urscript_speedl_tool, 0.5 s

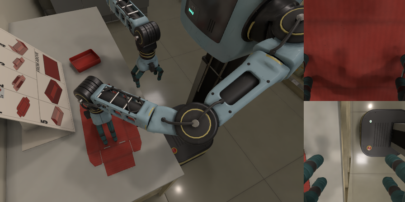R -6 557 490, 0 100 0, 90 0 43, 83, tips 19 -50 131, 19 50 131, -19 50 131, -19 -49 131. L -165 608 290, 1 100 0, 36 -1 -93, 112, tips 19 70 129, 19 -69 129, -19 -70 129, -19 69 129. Base. Camera 633, 2 83 56, 100 -3 0

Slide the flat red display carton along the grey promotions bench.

speedl(in_tool([-0.002, 0.000, -0.001, 0.00, 0.00, 0.00]), a=5) # right
rq_move(63) # right
set_thumb([0.000, 0.000, 0.000]) # right
set_index([0.000, 0.000, 0.000]) # right
set_middle([0.000, 0.000, 0.000]) # right
set_ring([0.000, 0.000, 0.000]) # right
speedl(in_tool([0.001, 0.002, 0.020, 0.00, 0.00, 0.00]), a=5) # left
rq_move(0) # left
set_thumb([0.000, 0.000, 0.000]) # left
set_index([0.000, 0.000, 0.000]) # left
set_middle([0.000, 0.000, 0.000]) # left
set_ring([0.000, 0.000, 0.000]) # left
set_base([0.000, 0.000, 0.000])
